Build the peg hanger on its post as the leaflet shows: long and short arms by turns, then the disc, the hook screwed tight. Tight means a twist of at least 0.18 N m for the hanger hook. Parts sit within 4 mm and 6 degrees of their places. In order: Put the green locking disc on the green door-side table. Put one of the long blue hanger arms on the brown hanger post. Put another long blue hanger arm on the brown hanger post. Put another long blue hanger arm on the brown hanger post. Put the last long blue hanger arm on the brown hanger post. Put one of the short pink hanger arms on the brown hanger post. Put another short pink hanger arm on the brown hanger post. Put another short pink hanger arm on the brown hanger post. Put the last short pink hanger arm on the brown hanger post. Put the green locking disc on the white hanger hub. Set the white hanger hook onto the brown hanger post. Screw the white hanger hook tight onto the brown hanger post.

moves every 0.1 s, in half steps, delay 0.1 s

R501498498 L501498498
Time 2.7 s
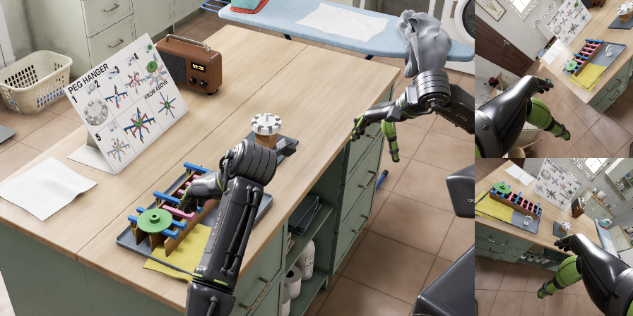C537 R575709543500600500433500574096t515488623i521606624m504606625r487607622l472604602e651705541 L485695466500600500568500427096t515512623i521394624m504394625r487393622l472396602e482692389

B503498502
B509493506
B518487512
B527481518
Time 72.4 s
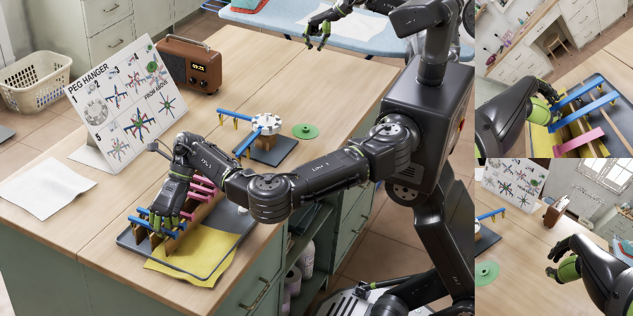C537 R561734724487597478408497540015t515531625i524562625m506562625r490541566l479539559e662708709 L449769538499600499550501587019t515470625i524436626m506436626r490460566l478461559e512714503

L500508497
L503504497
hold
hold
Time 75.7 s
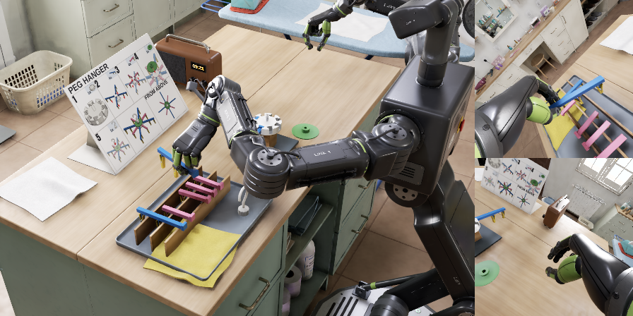C537 R561735724487597478408497540015t515531625i524562625m506562625r490541566l479539559e662708709 L464739564493600502574504567006t515464624i524443625m507443625r490458556l478458551e510701508

L545498565503524503500
L546498566503524503500e491488534
L545498568504524504500e492478538
L545496568504524504500
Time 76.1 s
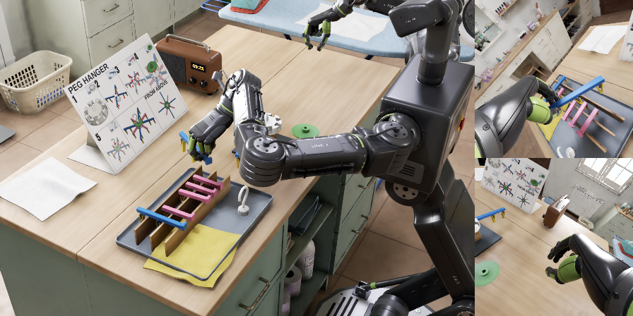C537 R561735724487597478408497540015t515531625i524562625m506562625r490541566l479539559e662708709 L473739579491599504585506553006t515464624i524443625m507443625r490458556l478458551e508697514

L543492566503524503500e493482542
L543496566503524503500
L543496563504524504500
L544498561504524504500
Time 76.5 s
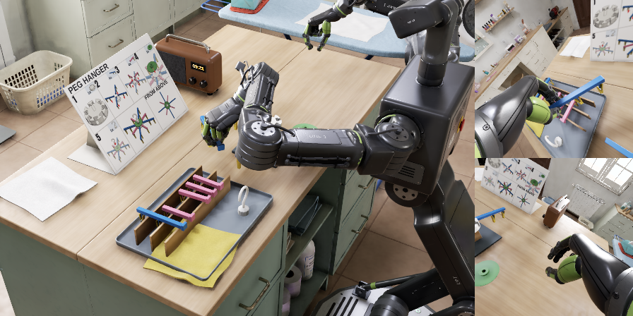C537 R561735724487597478408497540015t515531625i524562625m506562625r490541566l479539559e662708709 L482738594489599508593508537006t515464624i524443625m507443625r490458556l478458551e506693523

L544500558506524503500e496494542
L544500561506524503500
L542498562506524503500
L542498562503524503500
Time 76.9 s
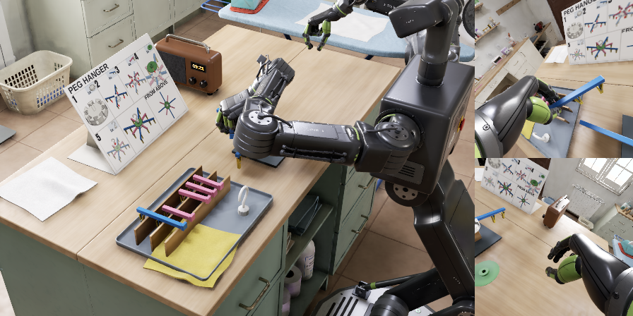C537 R561734724487597478408497540015t515531625i524562625m506562625r490541566l479539559e662708709 L491738609488598513598510520006t515464624i524443625m507443625r490458556l478458551e505692532

L542494565503524503500
L542496565506524503500e503494550
L543500563506524503500
L544500561506524503500
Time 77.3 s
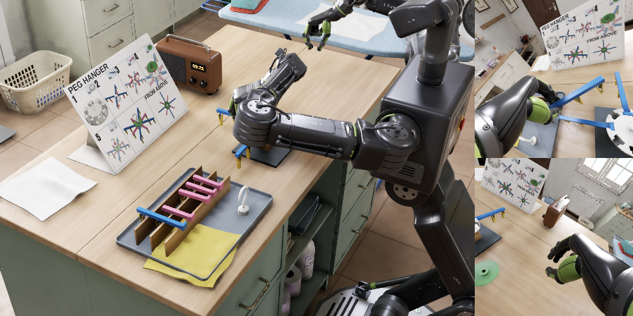C537 R561735724487597478408497540015t515531625i524562625m506562625r490541566l479539559e662708709 L501738624488598518599512502006t515464624i524443625m507443625r490458556l478458551e505692543

L542500559506524500500
L541500561506524500500e507500543
L541498563507524502500
L542496565506524503500
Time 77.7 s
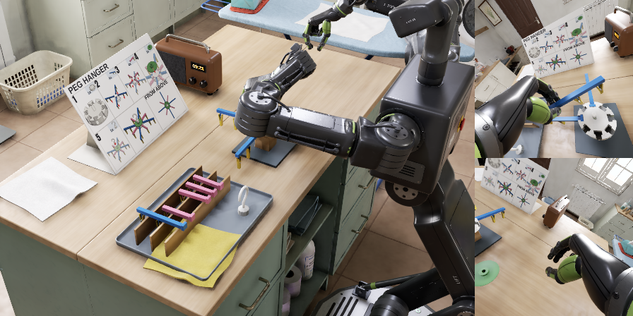C537 R561735724487597478408497540015t515531625i524562625m506562625r490541566l479539559e662708709 L510739638491597523598513485006t515464624i524443625m507443625r490458556l478458551e506692553

L542496565506524503500e510518548
L542496565507524502500
L543494563506524500500
L541502561506524500500
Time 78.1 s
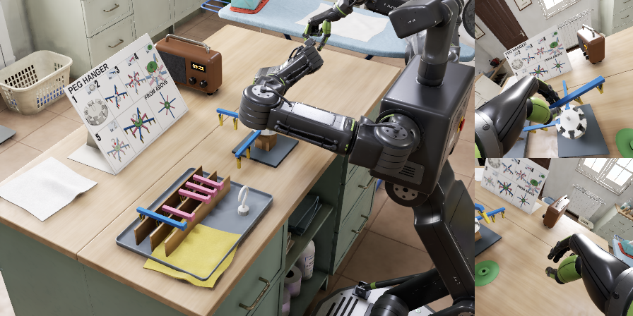C537 R561735724487597478408497540015t515531625i524562625m506562625r490541566l479539559e662708709 L519739653494596528593515468006t515464624i524443625m507443625r490458556l478458551e508694563

L535518555506522500500e513516537
L522538537506516500500
L508554517
L501556501
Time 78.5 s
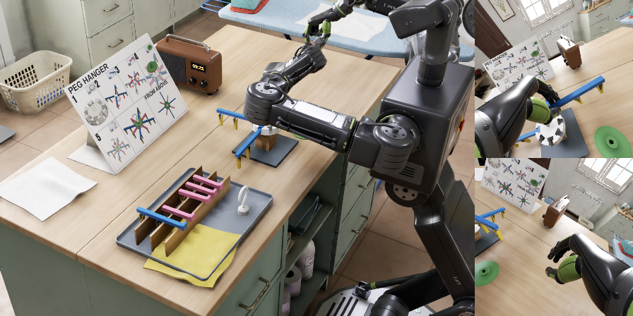C537 R561735724487597478408497540015t515531625i524562625m506562625r490541566l479539559e662709709 L526743665498595531587517454006t515464624i524443625m507443625r490458556l478458551e511698571

L502548496e500524506
L502532496
L502520496
L502510496
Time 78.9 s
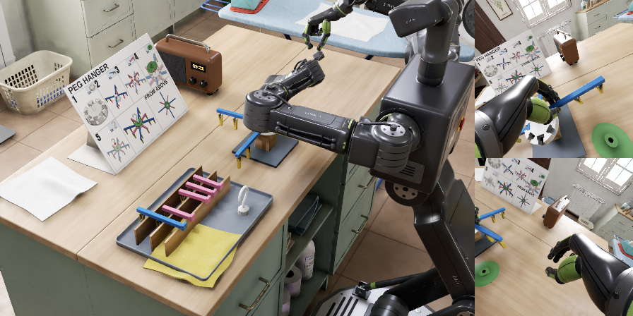C537 R561734724487597478408497540015t515531625i524562625m506562625r490541566l479539559e662708709 L526753666498595532587517454006t515464624i524443625m507443625r490458556l478458551e510704572

hold
hold
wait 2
L499498496
hold
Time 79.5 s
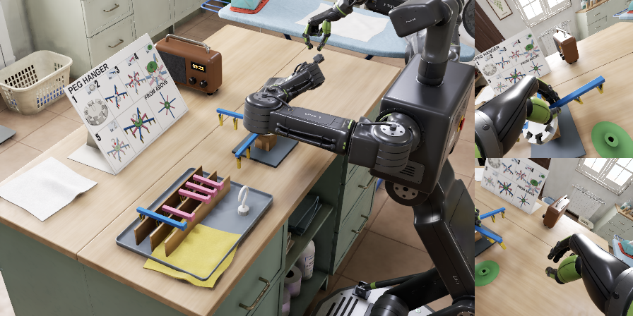C537 R561735724487597478408497540015t515531625i524562625m506562625r490541566l479539559e662708709 L526755666498595532587517454006t515464624i524443625m507443625r490458556l478458551e510705572

hold
hold
L503500497506500503500
L504502496513498507500
L506506495513498507500
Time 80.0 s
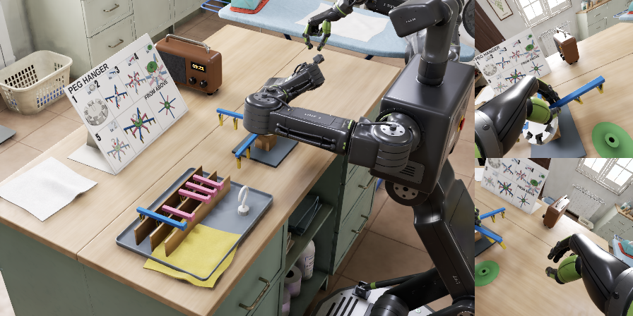C537 R561735724487597478408497540015t515531625i524562625m506562625r490541566l479539559e662708709 L526755666497594533587519454006t515464624i524443625m507443625r490458556l478458551e510705572

L504506496510498507500
L503506497
L503504497
L501502499
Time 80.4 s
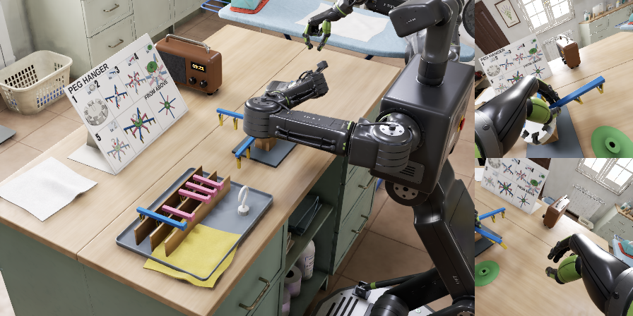C537 R561735724487597478408497540015t515531625i524562625m506562625r490541566l479539559e662708709 L527756666492591540586526457006t515464624i524443625m507443625r490458556l478458551e510708572

hold
hold
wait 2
L500500494503500500500t504473489m499514493l500500499
L499502493
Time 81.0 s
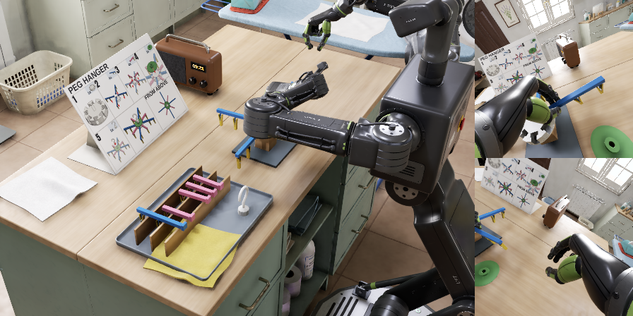C537 R561735724487597478408497540015t515531625i524562625m506562625r490541566l479539559e662708709 L527757666492592540586526457006t515464624i524443625m507443625r490458556l478458551e510708572

L497504494
hold
L499502496
hold
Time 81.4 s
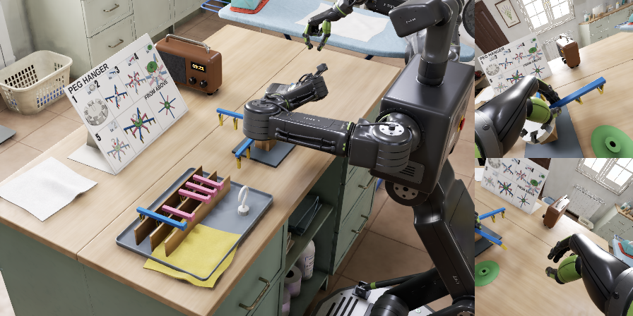C537 R561735724487597478408497540015t515531625i524562625m506562625r490541566l479539559e662708709 L526758665492591541586526457006t515464624i524443625m508443625r490457556l478458551e510709571

hold
L500500494
L503502494
L503504494499500499500
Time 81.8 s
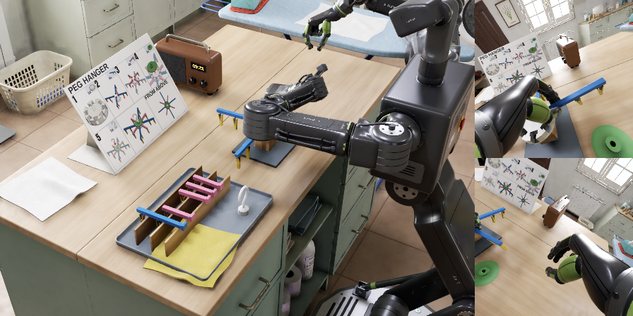C537 R561735724487597477408497540015t515531625i524562625m506562625r490541566l479539559e662708709 L526758665492591541586526457006t515464624i524443625m508443625r490457556l478458551e510709571

L502504496493502498500
L500506497486502497500
L500508500480502497500e508484520
L501508501476502498500
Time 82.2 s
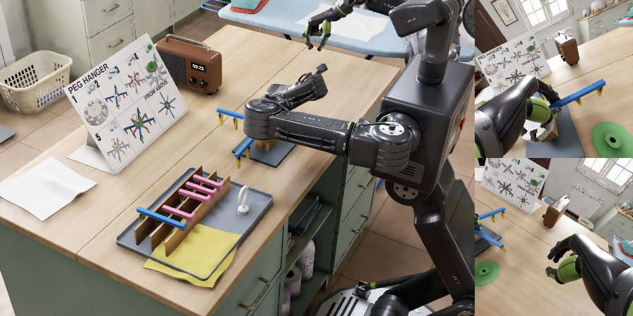C537 R562735724487597478408497540015t515531625i524562625m506562625r490541566l479539559e662708709 L527759665494593536586523455006t516464624i524443626m508443625r490457556l478458551e510709572

L501508501475502499500
L500508500476502501500
L500510500479500501500
L500510500484500501500
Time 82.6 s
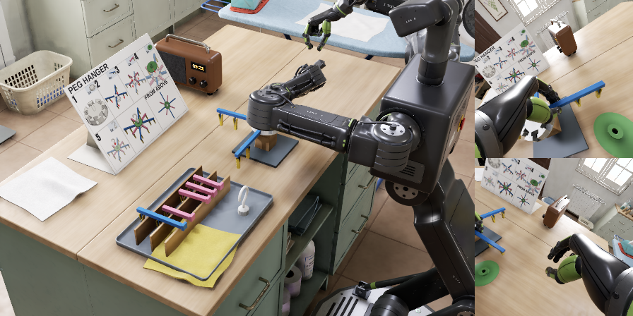C537 R561735724487597478408497540015t515531625i524562625m506562625r490541566l479539559e662708709 L527761666495598518586514450006t516464624i524443626m508443625r490457556l478458551e513705577

L500508497
L502504496497500500500
L502504496
L502506496
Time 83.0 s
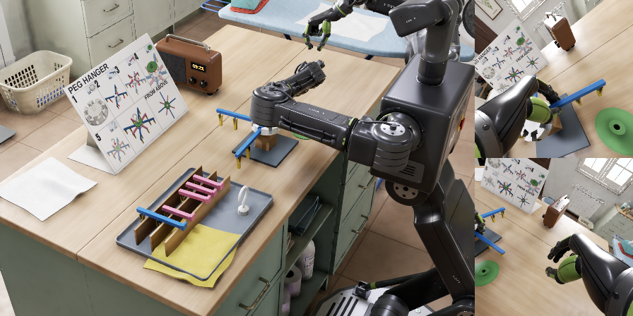C537 R561735724487597477408497540015t515531625i524562625m506562625r490541566l479539559e662708709 L527763666495599511586510450006t516464624i524443626m508443625r490457556l478458551e515705580

L502508496
L500510497
L500498497
hold
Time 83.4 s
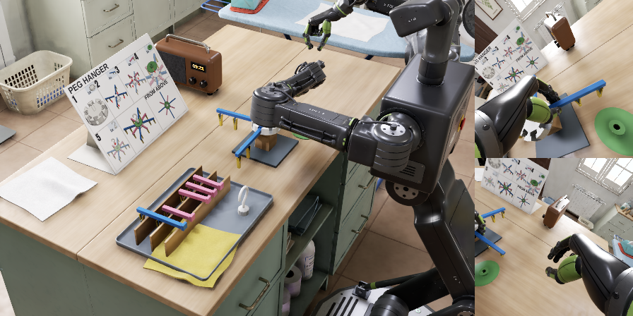C537 R562734724487597478408497540015t515531625i524562625m506562625r490541566l479539559e662708709 L527764666494599511586510450006t516464624i524443626m508443625r490457556l478458551e515706580

hold
hold
hold
hold
L502498496504500499500i498514495m497514493
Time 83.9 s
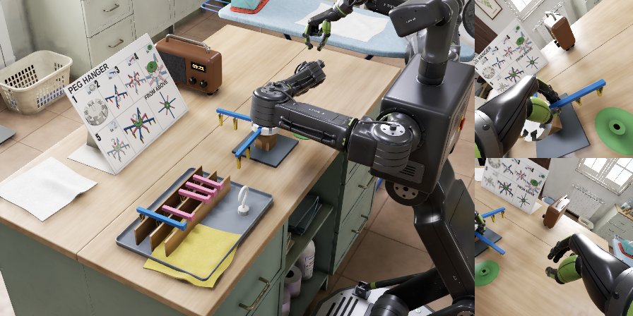C537 R561735724487597477408497540015t515531625i524562625m506562625r490541566l479539559e662708709 L527763666495599511586510450006t516464624i524443626m508443625r490457556l478458551e515705580

L500494494513500496500
L499492493518502496500
L499492493520502495500t503472488i496512495
L499494493517502495500
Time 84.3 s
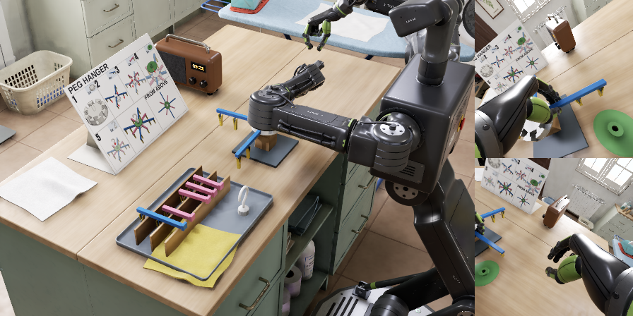C537 R561735724487597477408497540015t515531625i524562625m506562625r490541566l479539559e662708709 L527763666497598518586512450006t516464624i526443626m508443625r490457556l478458551e513707577

L500500494
L500502497
L500502497i497514494
L500502497
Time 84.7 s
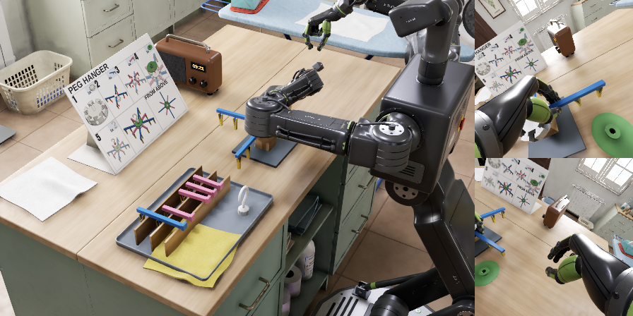C537 R561735724487597477408497540015t515531625i524562625m506562625r490541566l479539559e662708709 L527763666499597525586514450006t516464624i524443626m508443625r490457556l478458551e511709574

L500504497
L500506497
L500506497
L500506497
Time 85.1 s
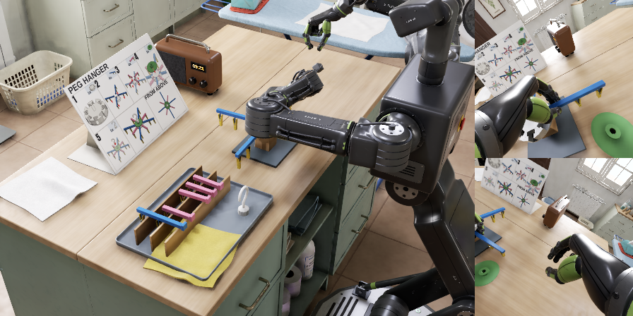C537 R561735724487597478408497540015t515531625i524562625m506562625r490541566l479539559e662708709 L527764666499597525586514450006t516464624i524443626m508443625r490457556l478458551e511709574

L500504497
L500504497
hold
hold
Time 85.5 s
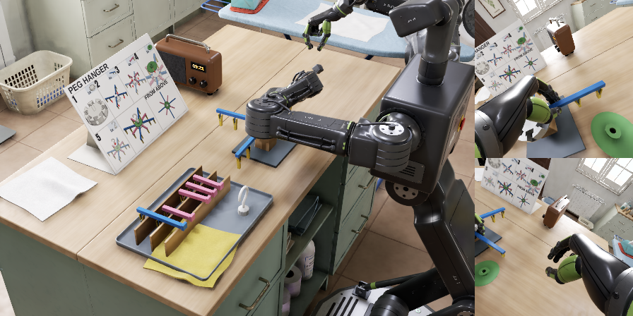C537 R561735724487597478408497540015t515531625i524562625m506562625r490541566l479539559e662708709 L527765666499597525586514450006t516464624i524443626m508443625r490457556l478458551e511710574

L500498497
hold
hold
hold
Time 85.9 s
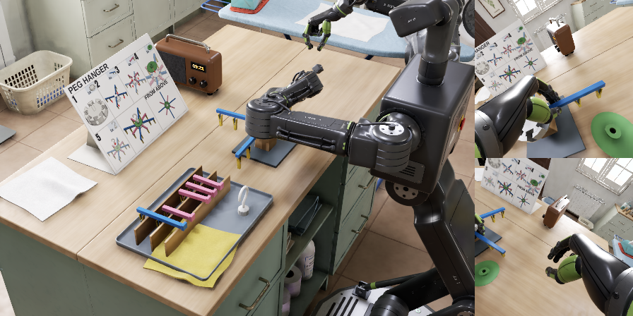C537 R561735724487597477408497540015t515531625i524562625m506562625r490541566l479539559e662708709 L527765666499597525586514450006t516464624i524443626m508443625r490457556l478458551e511710574

L500498497
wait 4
Lt501486495i499507497m498507497
Lt499500500i500501500m500501500
Lt500502500i500498500m500498500
Lt500504500i500496500m501496500
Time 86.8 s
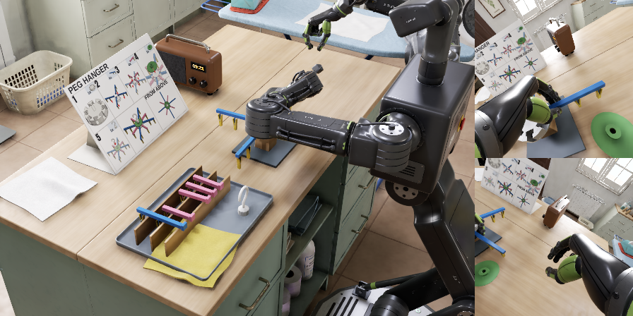C537 R561735724487597478408497540015t515531625i524562625m506562625r490541566l479539559e662708709 L526765666499597525586514450009t516466625i524442626m507442625r490457556l478458551e511710574

Lt500505499i500493499m500493499r500501502l500501501
Lt500505500r501503503l501502505
Lt500503500i500497500m499497500r500502506l501501504
Lt499500500r500501504l501502504
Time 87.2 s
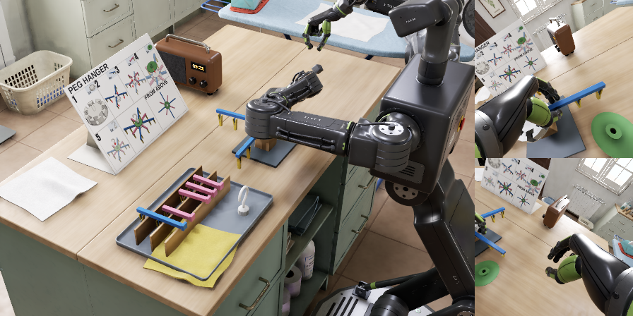C537 R561735724487597478408497540015t515531625i524562625m506562625r490541566l479539559e662708709 L526765666499597525586514450021t515471624i524435625m507436625r490460558l478460553e511710574

Lr500500503l500501504
Lt500499500r500500502l500501504
Lr500500502l500499503
Lr500500502l501500502
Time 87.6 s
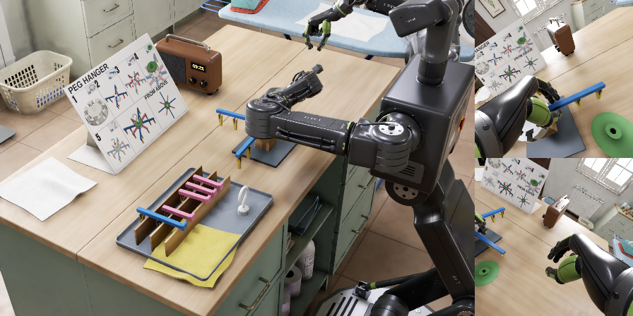C537 R561735724487597478408497540015t515531625i524562625m506562625r490541566l479539559e662708709 L526765666499597525586514450020t515470624i524435626m507436625r490460563l478461558e511710574

Lr500500502
L502494496r500500502
L502490496499500499500r500500502
L500476497496498498500
L499458496494498500500
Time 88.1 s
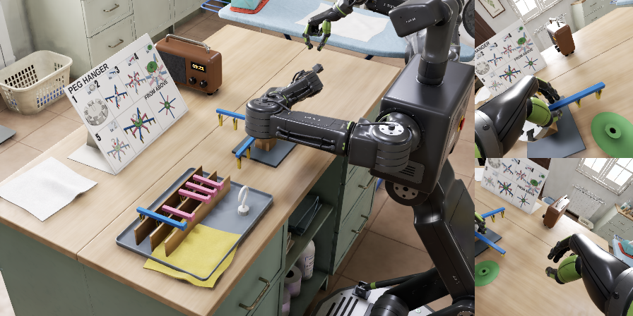C537 R561735724487597478408497540015t515531625i524562625m506562625r490541566l479539559e662708709 L527764666500597525586513450020t515470624i524435626m507436625r490460565l479461560e511710574

L499440496490500501500
L497428494487500501500
L491428481489506500500e500448492
L477442456489516500500
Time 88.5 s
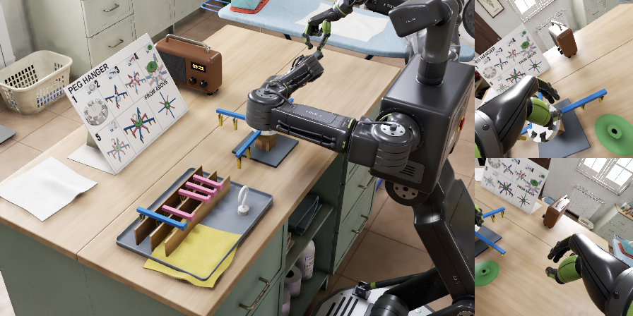C537 R561735724487597477408497540015t515531625i524562625m506562625r490541566l479539559e662708709 L526753665499598518586510450020t515470624i524435626m507436625r490460566l479461560e512703575

L465462434492522500500
L457482425497526500500
L453496424497528500500
L454500425497528500500e479504402
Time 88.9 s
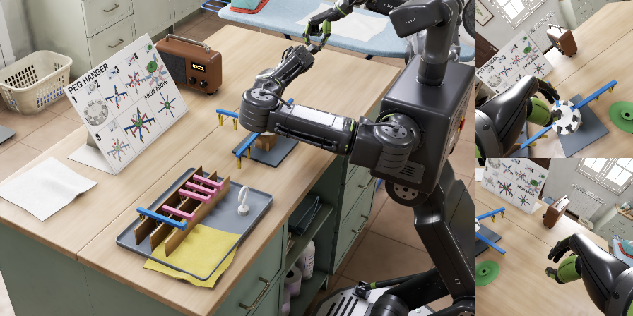C537 R561734724487597478408497540015t515531625i524562625m506562625r490541566l479539559e662708709 L519744653501599512578507437020t515470624i524436626m507436625r490460566l479461560e507697560

L454498425497528500500
L454498422497528500500
L456502421497528500500
L455500424499528501500
